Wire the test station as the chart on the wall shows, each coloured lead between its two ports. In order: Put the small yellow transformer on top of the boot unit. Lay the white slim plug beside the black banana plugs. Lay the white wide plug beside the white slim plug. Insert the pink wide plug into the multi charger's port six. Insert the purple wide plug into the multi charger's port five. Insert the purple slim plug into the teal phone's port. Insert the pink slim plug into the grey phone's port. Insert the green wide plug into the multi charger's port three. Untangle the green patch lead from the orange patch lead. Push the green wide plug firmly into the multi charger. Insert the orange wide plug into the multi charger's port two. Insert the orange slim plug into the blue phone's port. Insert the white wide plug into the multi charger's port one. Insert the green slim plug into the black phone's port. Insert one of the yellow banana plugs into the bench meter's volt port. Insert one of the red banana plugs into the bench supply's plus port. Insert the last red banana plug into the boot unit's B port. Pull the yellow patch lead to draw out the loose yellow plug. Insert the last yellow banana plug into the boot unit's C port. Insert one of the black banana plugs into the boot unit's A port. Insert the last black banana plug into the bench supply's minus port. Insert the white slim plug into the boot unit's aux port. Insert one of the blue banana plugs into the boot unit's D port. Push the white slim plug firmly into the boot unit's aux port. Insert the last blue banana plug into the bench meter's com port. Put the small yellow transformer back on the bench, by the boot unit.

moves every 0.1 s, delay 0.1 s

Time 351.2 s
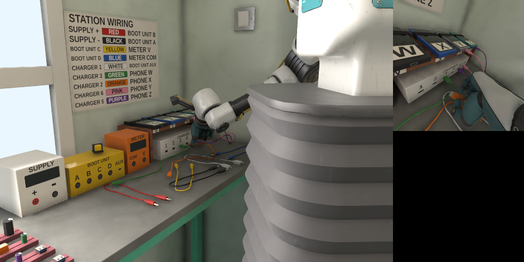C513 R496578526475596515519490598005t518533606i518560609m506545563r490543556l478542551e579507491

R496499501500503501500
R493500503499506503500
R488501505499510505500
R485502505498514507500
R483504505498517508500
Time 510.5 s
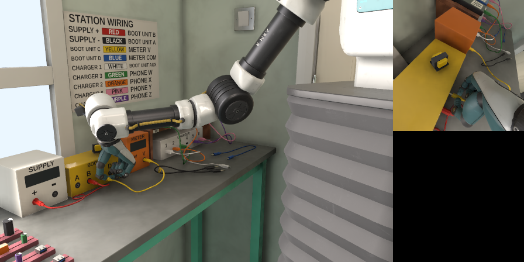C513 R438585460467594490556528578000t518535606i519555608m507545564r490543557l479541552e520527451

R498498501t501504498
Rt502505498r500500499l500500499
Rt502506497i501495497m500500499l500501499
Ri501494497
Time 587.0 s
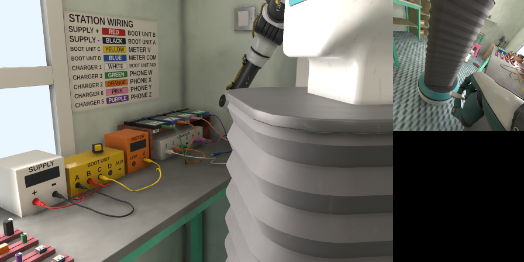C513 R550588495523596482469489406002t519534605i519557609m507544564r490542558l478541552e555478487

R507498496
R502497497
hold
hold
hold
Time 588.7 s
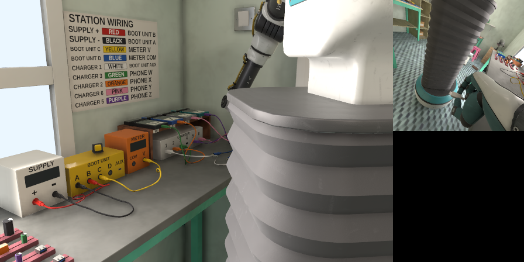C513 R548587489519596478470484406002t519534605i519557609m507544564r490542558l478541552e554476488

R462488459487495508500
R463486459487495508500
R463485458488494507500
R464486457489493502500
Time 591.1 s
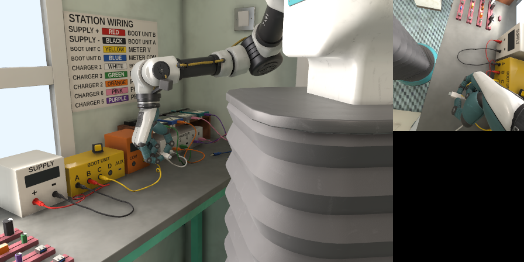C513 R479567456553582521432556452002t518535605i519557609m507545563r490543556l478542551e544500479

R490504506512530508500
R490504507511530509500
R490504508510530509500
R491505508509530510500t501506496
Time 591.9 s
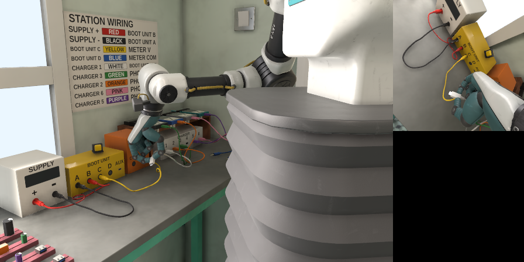C513 R471571462541591503414538533002t519535605i519557609m507545563r490543556l478542550e551514469

R490507508505530512500t501506496
R490509509505530512500t501507496i501492496
R491510510505530512500
R490510511505531513500
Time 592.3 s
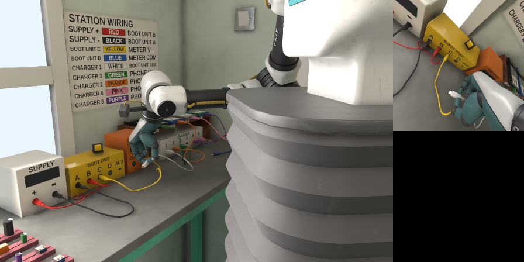C513 R467575465525597494430522567002t519535605i518557609m507545563r490543556l478542550e553522461

R490510511506531513500
R492508508506530514500
R495506505507528514500
R497503502507528515500t500506496i500493496
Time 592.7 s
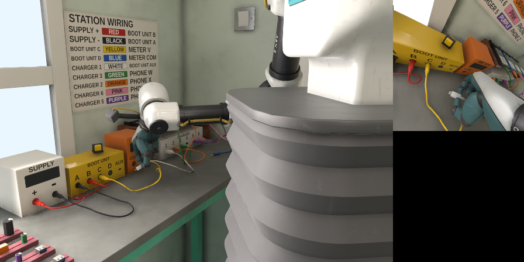C513 R462579469505600494460507592002t519535605i519557609m507545563r490543556l478542550e551529451

R499502501508528516500t500505497i500494497
R499501500508526516500t500502498i501496498
R499502499507523514500t500503498i501495498
R499501499505518511500t500502499i501496498
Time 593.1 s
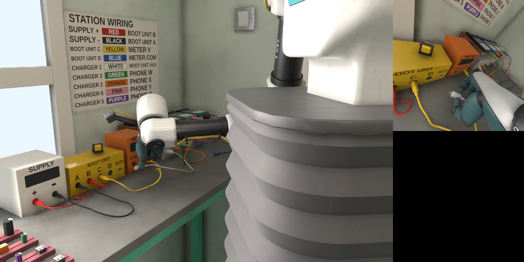C513 R461580471484599506496494600002t519535605i518558609m507545563r490543556l478542550e550535440

R499500500503512507500m500500501l501499501
R499499500502507504500r500500501
hold
R500499499
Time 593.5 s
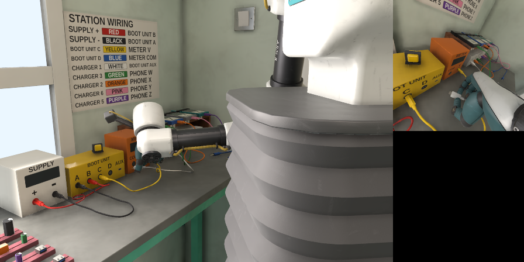C513 R460581471474596514516490598002t519534605i519558609m507545563r490543556l478541551e549537435

hold
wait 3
R500500500
hold
hold
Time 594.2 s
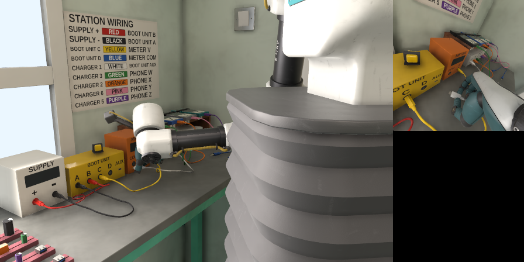C513 R460581471474596514517490598002t519534605i519558609m507545564r490543557l478541551e549537435

hold
R497499500500502500500
R494499501500506501500
R489499503500511503500
R487500504500516504500
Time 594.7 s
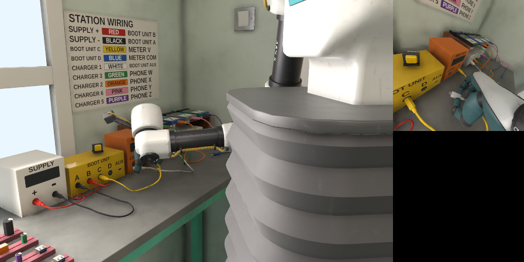C513 R459582472474595515520490598002t519534605i519558609m507545564r490543557l478541551e547537434

R486501505500519504500
R486503504500520504500
R487504504501518504500
R488505504501515504500
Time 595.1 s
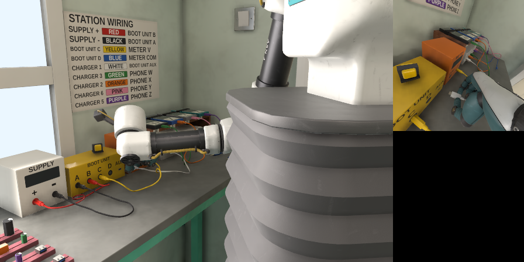C513 R454583474473594521542492590002t519534605i519558609m507545564r490543557l478541551e536538431

R491506504501510503500
R494506503
hold
R499500500
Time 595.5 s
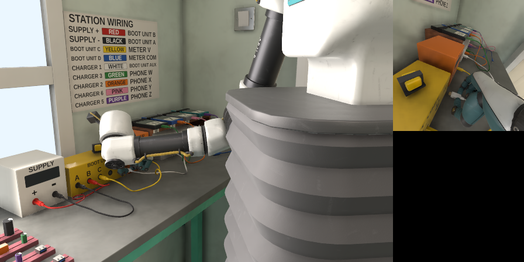C513 R450585476473593526555493583002t519534605i519558609m507545564r490543557l478541551e528537429

hold
hold
hold
hold
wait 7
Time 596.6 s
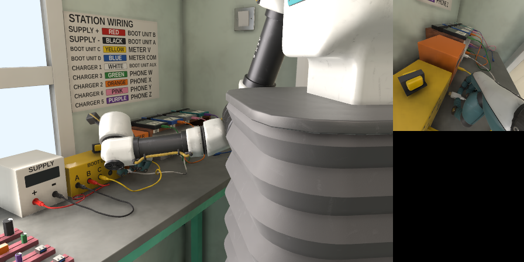C513 R450586476473593526555493583002t519534605i519558609m507545564r490543557l478541551e527537429

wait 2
R499499500500502502500
R497499502501504503500
R495498502
R495498502
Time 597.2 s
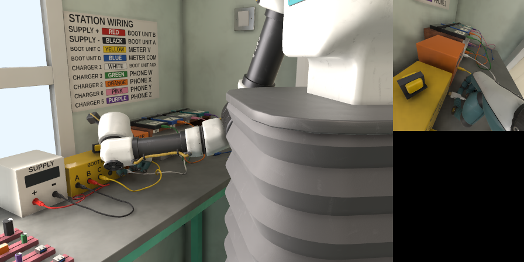C513 R449586477472592527558494581002t519534605i519558609m507545564r490543557l478541551e527537429

R496498501500502501500
R497498501500503501500
hold
Rt500504497i501494497r500500499
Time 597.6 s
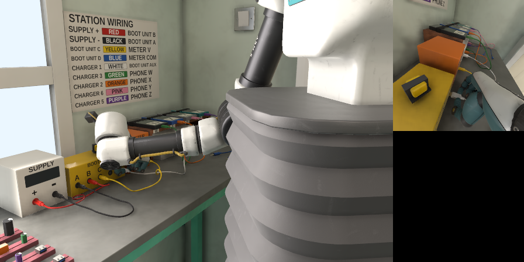C513 R447586477471592528560495580002t518535605i519558609m507545564r490543557l478541551e524536429

Rt500505497m500500499
Ri501493497
Rt501506497i501492496
R498498500500501500500t502511494i503487493m500500501
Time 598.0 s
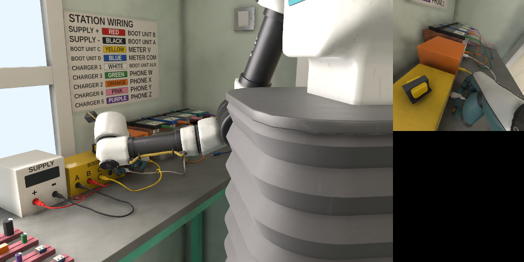C513 R447586478471592528560495579002t518535605i518558609m507545563r490543556l478541551e524536429

R496498501500503499500t502516490i504482489
R494498502500504500500t503517489
R493497503500504500500t503519489i504481489m500500499
R492498504500503500500t504518489i504481488
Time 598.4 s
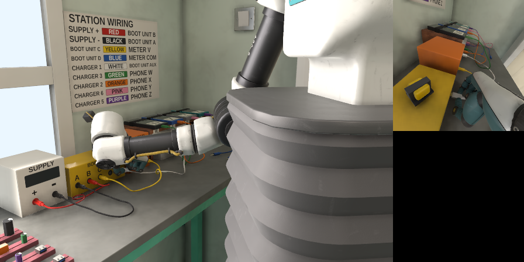C513 R447586478473592529563495577001t517535605i518557609m507545564r490543556l478541551e522536428

R491497506500503500500
R491498506501503500500
hold
Rt505517491i504480486r500501499l500501499
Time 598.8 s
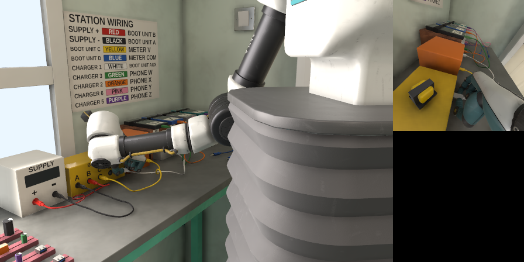C513 R446586478475592530567494574000t515536605i518557609m507545563r490543556l478541551e518535428

R494497504
hold
R495497503t504513493i503484490
R497497502t502505498i501494497
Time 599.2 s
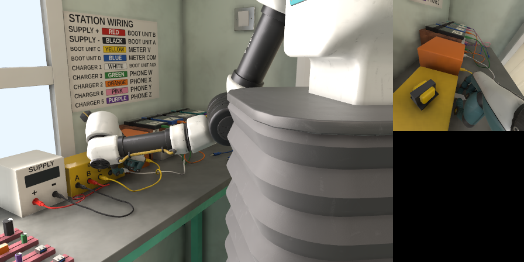C513 R445586479475592530567494574000t514536605i519557609m507545563r490543556l478542550e518535428

R500497500t501499500i500501500
R501498499t501496501i500503500
R502498498499499499500t501495501i500504499
R509498493497493493500
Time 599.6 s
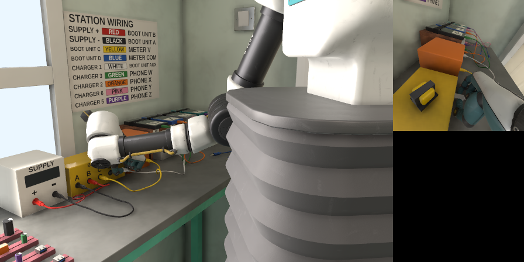C513 R445585479474592530567494574004t514533605i518560609m507545563r490543556l478542550e519535428

R516498489496488487500t503504501i500494499m500499512r500497511l501497509
R514499491497490489500t503504500i500494499
R506500496498495494500i500494499r500498508
Rt501503500i500499500
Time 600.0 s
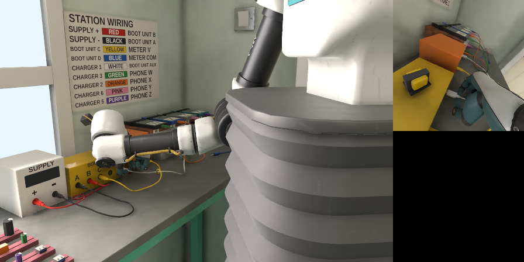C513 R450585476482595524556490582000t517535606i519556608m507543573r490540565l479539558e523536428

hold
Rt500502500i500501500
R500498499t500503500
Rt500503500
